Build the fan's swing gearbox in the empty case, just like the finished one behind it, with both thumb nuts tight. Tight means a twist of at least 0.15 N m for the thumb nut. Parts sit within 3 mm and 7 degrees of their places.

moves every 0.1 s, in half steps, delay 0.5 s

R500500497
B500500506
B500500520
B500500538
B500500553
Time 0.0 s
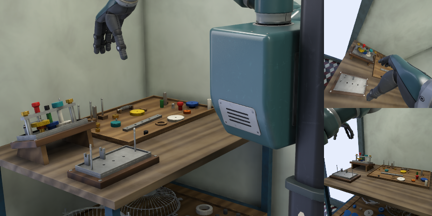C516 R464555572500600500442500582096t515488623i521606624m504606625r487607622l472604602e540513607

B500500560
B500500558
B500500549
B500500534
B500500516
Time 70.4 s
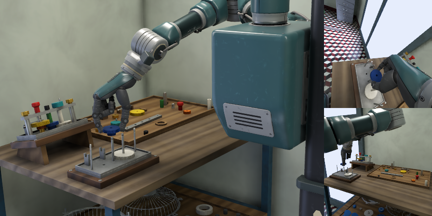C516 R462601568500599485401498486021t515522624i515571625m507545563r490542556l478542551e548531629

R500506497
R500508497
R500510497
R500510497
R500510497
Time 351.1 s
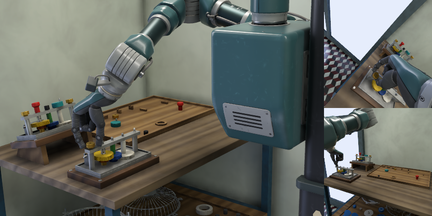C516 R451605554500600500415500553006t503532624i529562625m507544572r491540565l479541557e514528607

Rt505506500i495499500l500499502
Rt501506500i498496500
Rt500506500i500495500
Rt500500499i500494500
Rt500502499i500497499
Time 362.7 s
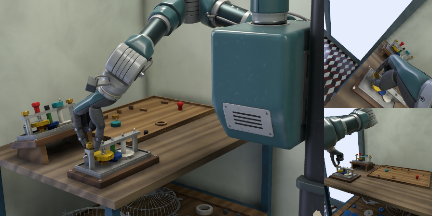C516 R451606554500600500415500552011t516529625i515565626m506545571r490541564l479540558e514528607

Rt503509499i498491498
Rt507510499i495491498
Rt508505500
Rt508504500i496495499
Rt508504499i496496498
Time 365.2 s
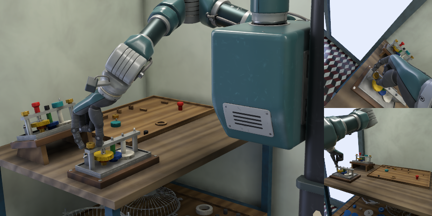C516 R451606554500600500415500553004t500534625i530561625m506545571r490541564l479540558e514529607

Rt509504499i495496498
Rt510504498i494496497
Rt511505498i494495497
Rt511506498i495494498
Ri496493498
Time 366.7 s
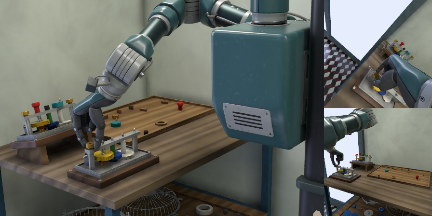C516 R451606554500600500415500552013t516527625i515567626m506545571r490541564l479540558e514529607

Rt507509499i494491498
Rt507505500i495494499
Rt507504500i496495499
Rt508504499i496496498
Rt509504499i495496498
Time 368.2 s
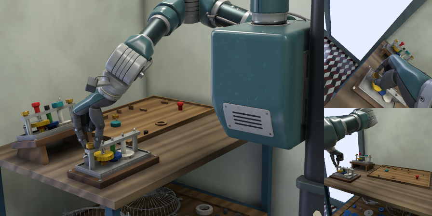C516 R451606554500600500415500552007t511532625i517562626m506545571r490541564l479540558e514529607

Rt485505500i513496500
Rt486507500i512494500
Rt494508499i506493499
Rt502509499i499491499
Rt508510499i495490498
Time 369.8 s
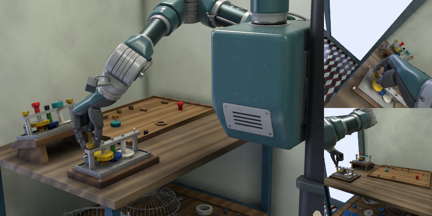C516 R451606554500600500415500552001t505536624i523559626m506545571r490541564l479540558e514529607

Rt506495500i499506500
Rt500497500i501504500
Rt493499500i507501500
Rt487503500i512497500
Rt485507500i513494500
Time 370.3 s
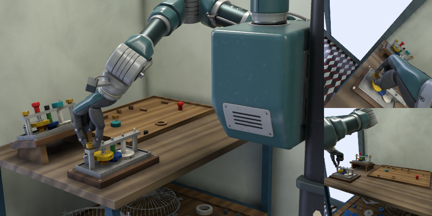C516 R451606554500600500415500552007t511532624i516562626m506545571r490541564l479540558e514529607

Rt491508500i508493500
Rt498509500i501492499
Rt506509499i496491498
Rt508509499i495491498
Rt508505500i496494499
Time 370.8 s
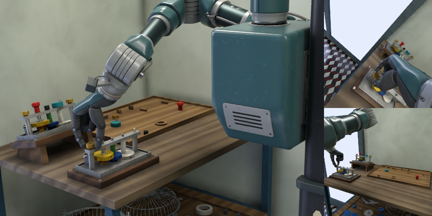C516 R451606554500600500415500553013t510528625i522566626m506545571r490541564l479540558e514529607

Rt507503499i496495498
Rt508503499i495495498
Rt509503499i495496498
Rt511504499i495496498
Rt512504499i494495498
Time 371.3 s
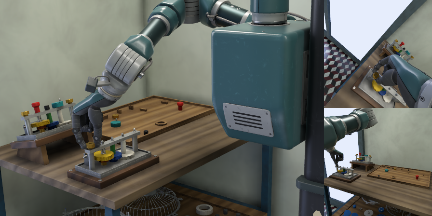C516 R451606554500600500415500553000t503538624i527557625m506545571r490541564l479540558e514529607

Rt512505499i494495498
Rt512505499
Rt511506498
Rt508503499i499495499
Rt507498500i499501500
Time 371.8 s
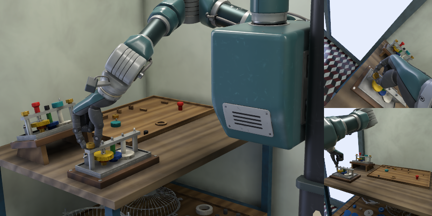C516 R451606554500600500415500552001t504536624i523560626m506545571r490541564l479540558e514529607

Rt507494501i499506500
hold
R500500497t502497500
hold
Rt498499500
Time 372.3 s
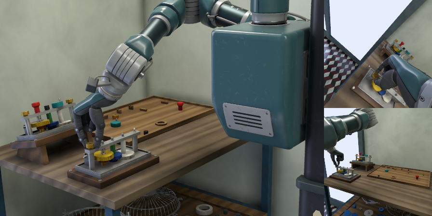C516 R451606555500600500415500553005t510533624i516562626m506545571r490541564l479540558e514529607

Rt501500500
Rt500499500m500499501
Rt500499500m500499503r500499501l500499501
Rt499499500
Rt499506500i500494500r500499502l500499502
Ri500493500r500500501
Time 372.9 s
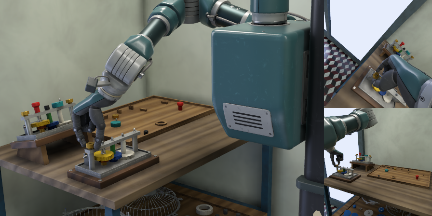C516 R451606554500600500415500553014t516527625i515568626m506545572r490541564l479540558e514529607

Ri500493500
Rt500501500i501495500
Rt501514495i503484494m500500499r500500499l500500499
Rt503531487i506469485m500500497r500500497l500500497
Rt506544476i509458473l501500497
Rm500500497r500500497
Rt506543476i509459474m500500497r500500497l501501498
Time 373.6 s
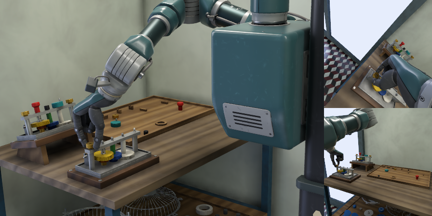C516 R451606554500600500415500553008t515530625i515563626m506544574r490540566l479539560e514529607

Rm500500497l500500498
Rm500500497r500500497l500500498
Rm500500497r500500497l500500498
hold
Rm500500497r500501497l500501498
hold
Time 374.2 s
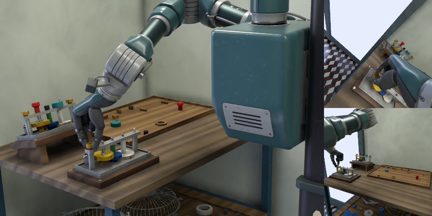C516 R451606554500600500415500553005t515533624i516561625m506544570r490540562l479539556e514529607

Rm500500497l500501498
hold
Rm500501498r499501499l500501499
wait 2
Rr500502499
hold
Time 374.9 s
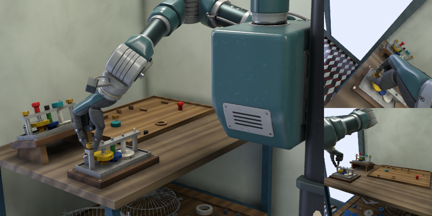C516 R451606554500600500415500552005t515533624i516561625m507544564r490541557l479541552e514529607

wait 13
R500498497500502500500
R500498497500504500500
R500498497500506500500
R501498499500508500500
R501498499500508500500
R501498499500508500500
R501498499500508500500
R501498499501508499500
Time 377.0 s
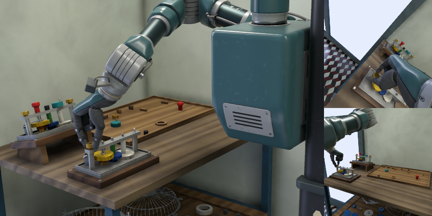C516 R451606554500600500416500554005t515533624i516561625m507545563r490543556l478542551e514529607

R501498499501508499500
R501498499500508500500
R501498499500508500500
R500498500500508500500
R501498499500508500500
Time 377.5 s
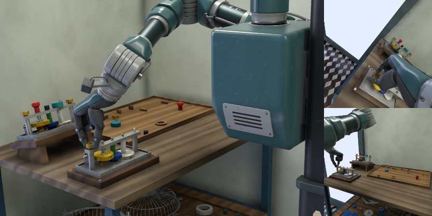C516 R451606554500600500420500560005t514533624i516561625m507545563r490543556l478542551e512529606

R501498499500508500500
R501498499500508500500t511542476
R501498499500508500500
R501498499500508500500
R501498499500508500500
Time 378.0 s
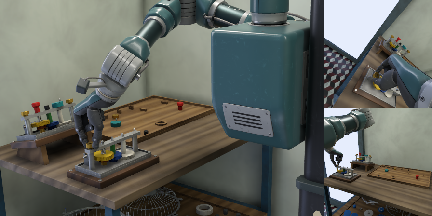C516 R451606554500600500424500565005t512533624i516561625m507545563r490543556l478542551e511529604

R503498500500508500500
R503498500500508500500
R501498499501508499500
R501498499501508499500
R501498499500508500500
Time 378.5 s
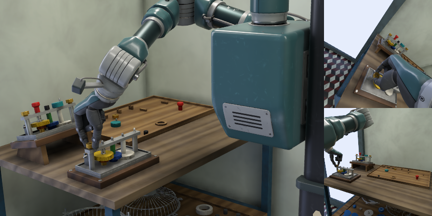C516 R451606554500600500429500571005t512533624i516561625m507545563r490543556l478542551e510529603

R501498499500510500500t513542476i509458475
R501498499500508500500
R501498499500508500500
R501498499500508500500
R501498499500508500500
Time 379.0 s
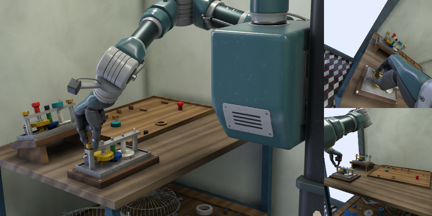C516 R451606554500600500434500575005t512533624i516561625m507545563r490543556l478542551e508529601

hold
hold
Rt506528488i505473488
Rt501505499i501495499
Rt500499500i500501500
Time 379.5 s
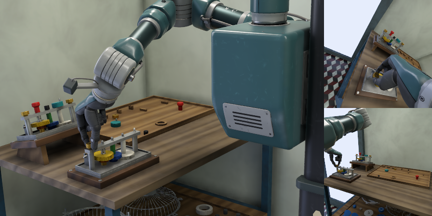C516 R451606554500600500440500580005t515533624i516561625m507545563r490543556l478542551e507530600

Rt500499500i500502500
Rt501499499i500502499
Rt501498500i500502500
Rt501492500i500507500m500499503r500498502l500499501
Rt500488500i499511500m500498504r500499504l501497503
Rt500491500i499507500m500500506r500498507l501498505
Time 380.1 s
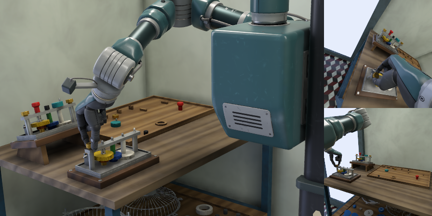C516 R451606554500600500442500581008t514531624i516563626m507545563r490543556l478542551e507530600

Rt500496500m500500506l500499503
Rm500500506r500500504l500500502
Rm500499505r500500502l500500502
Rr500500502
hold
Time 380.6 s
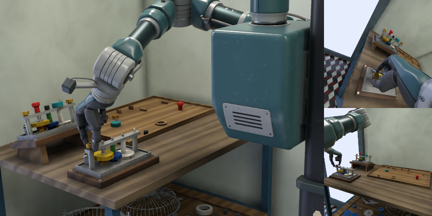C516 R451606554500600500442500581018t515524624i515570626m507544565r490542558l478540552e507530599

Rr500500502l500500502
Rr500499501
Rr500499501
Rl500500501
hold
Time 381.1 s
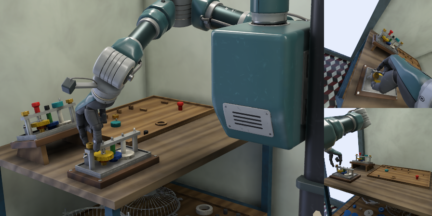C516 R451606554500600500442500581023t515520624i515573626m507543573r490541564l479539557e507530599

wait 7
R500500497500486500500
R499500499500472500500
R500500500501468501500
R501498499500468500500
R503498497500466500500
R501500499500466500500
R501500499500468500500
R501500499500468500500
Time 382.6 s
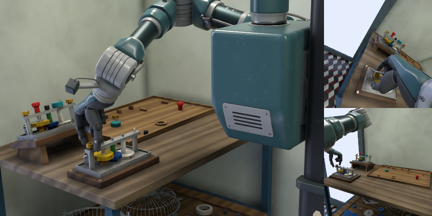C516 R451606554500600500434500575023t515520624i515573626m507543574r490540566l478539559e509529601

R503500497500468500500
R501500499500468500500
R501500499500468500500
R500500497499470501500
R500500497499482501500
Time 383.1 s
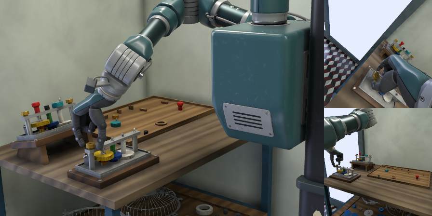C516 R451606554500600501414500551023t515520624i515573626m507543574r490540566l478539559e514529607

R500500497500494500500
hold
hold
R501498499t500503500i500496500
Rt500505500i500494500
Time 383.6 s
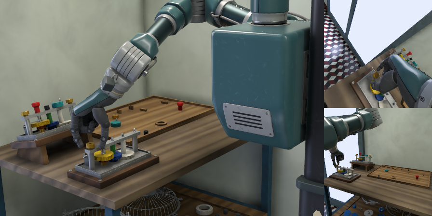C516 R451606554500600501403500523023t515520624i515573626m507543574r490540566l478539559e520529613

Ri500494500
Rt500504500i500494500
Rt500504500i501494500
Rt500504500i501494500
Rt500504500i501493500
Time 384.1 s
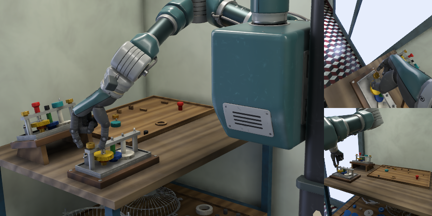C516 R451606554500600501402500521023t515520624i515573626m507543574r490540566l478539559e520529613

Rt500504500i500498499
Rt500504500
Rt500504500
Rt500501500i500498500
Rt501516494i503482494m500500499r500500499l501500499
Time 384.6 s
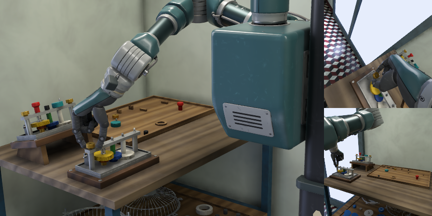C516 R451606554500600500402500521012t515527624i516564626m507543574r490540566l478539559e520529613

Rt503531486i506466485m500500497r500500497l501500497
Rt506541477i509457474
Rt505540478m500500497r500500497
Rt505540478m500500497r500500497l501500498
Rm500500497l501501498
Rm500500497r500500497l500501498
Rm500500497r500500497l500500498
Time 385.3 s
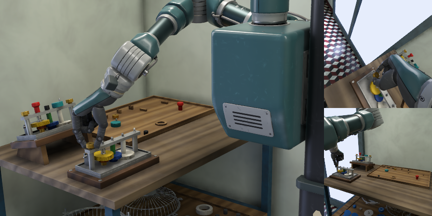C516 R451606554500600501402500521005t516533624i516562625m507543573r490540565l479539558e520529613

hold
Rm500500497r500501497l500500498
hold
hold
Rm500501498r500501499l500501499
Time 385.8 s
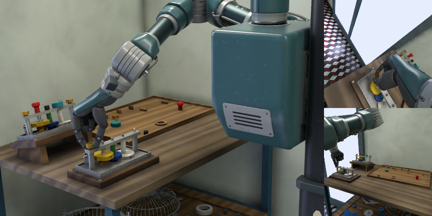C516 R451606554500600501402500521004t516534624i515562625m507544568r490540561l479540555e520529613

hold
hold
Rr499501499l500501499
hold
hold
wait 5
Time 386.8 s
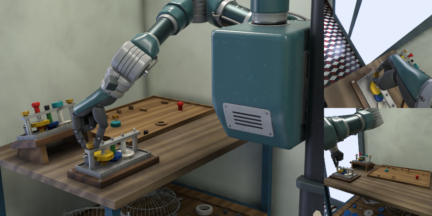C516 R451606554500600501402500521005t516534624i515562625m507545563r490542556l478542551e520529613

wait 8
R500500497500504500500
R500500497500508500500
R500500497500508500500
R500500497500508500500
R500498497500508500500
R500498497501508499500
R500500497501508499500
R500500497500508500500
R500498497500506500500
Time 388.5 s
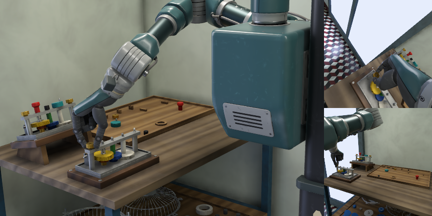C516 R451606554500600500403500526005t515534624i515562625m507545563r490542556l478542551e520529613

R500498497500506500500t508540477i509459475r500501500
R500500497500508500500
R501500499500508500500
R501498499500508500500
R500498497501508499500
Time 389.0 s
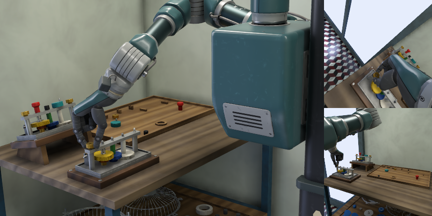C516 R451606554500600500405500533005t514534623i516562625m507545563r490542556l478542551e518529611

R500500497501508499500
R501500499500508500500
R501498499500508500500
R501498499500508500500t511540477
R501500499500508500500
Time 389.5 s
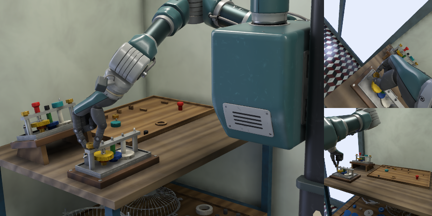C516 R451606554500600500408500539004t513534623i516562625m507545563r490543556l478542551e517529610

R501500499500508500500
R501498499501508499500
R501498499501508499500
R501500499500508500500
R501498499500508500500t513540477i509459476
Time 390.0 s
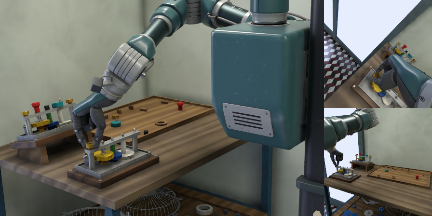C516 R451606554500600500411500546004t512534623i516562625m507545563r490543556l478542551e515529609

R501498499500506500500
R501500499500504500500
hold
R500498497500504500500
hold
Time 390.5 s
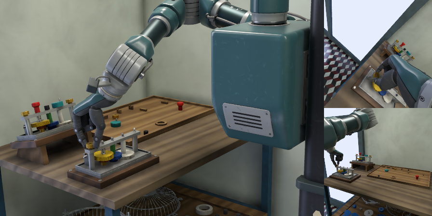C516 R451606554500600500414500552004t512534623i516562625m507545563r490543556l478542551e514529607

hold
R501500499500504500500
hold
hold
R500498497501502499500
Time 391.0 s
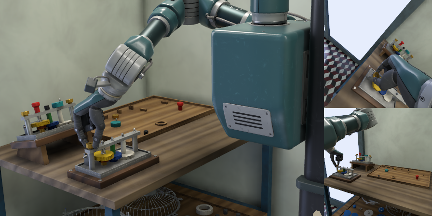C516 R451606554500600500416500554005t514534624i515562625m507545563r490543556l478542551e514529607

hold
hold
Rt509532485i507468484
Rt503512496i502488496
Rt500499500i500501500
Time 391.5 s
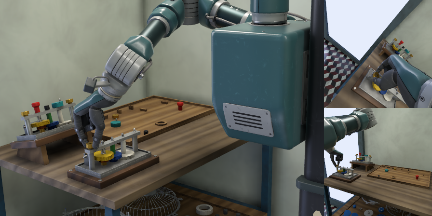C516 R451606554500600500417500556005t514534624i515562625m507545563r490543556l478542551e513529607

Rt500499500i500502500
Rt501499500i500502500
R501500499t501499500i500502500
Rt501494500i500505500m500500502r500499501l500499501
Rt501487500i500510500m500499506r500499502
Rt501489500i500508500r500498506l501498505
Rt501494500i500504500m499500506r500499504l501499504
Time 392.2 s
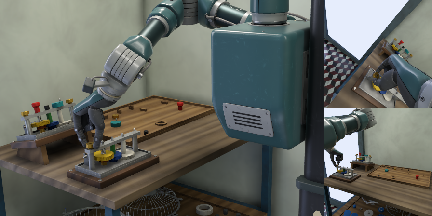C516 R451606554500600500417500556008t513531624i515564625m507545563r490543556l478542551e513529606

Rt500499500m499500506r500497504l501498504
Rr500498503l500499505
Rr500499503
hold
Rm500500501r500501502
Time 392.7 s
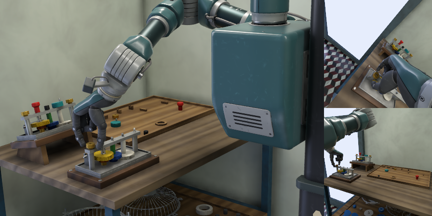C516 R451606554501600500417500556024t515520624i515574625m507544568r490541560l478540554e513529606

hold
hold
Rr500500501
hold
hold
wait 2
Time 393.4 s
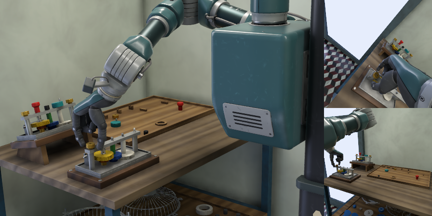C516 R451606554501600500417500556024t515520624i515573625m506543574r490540565l478539560e513529606

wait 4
R500500497500486500500
R500500497500472500500
R503498500500468500500
R501498499500468500500
R503500497500468500500
R503500497500468500500
R500500497499466501500
R500500497499466501500
R500500497500468500500
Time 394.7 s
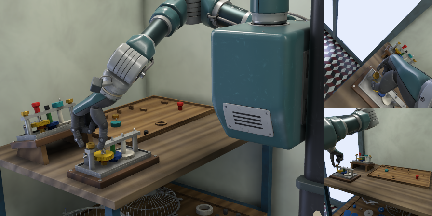C516 R451606554501600500409500542024t515520624i515573625m506543574r490540566l478539560e516529609

R500498497500468500500
R500498497500468500500
R500500497500470500500
R500500497500482500500
hold
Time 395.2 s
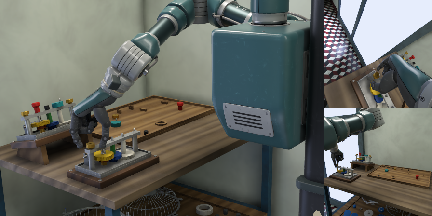C516 R451606554500600500401500512024t515520624i515573625m506543574r490540566l478539560e522530615

hold
Rt500502500i500497500
R500500497500500500500t500504500i500495500
Rt500504500
Rt500504500i499495500
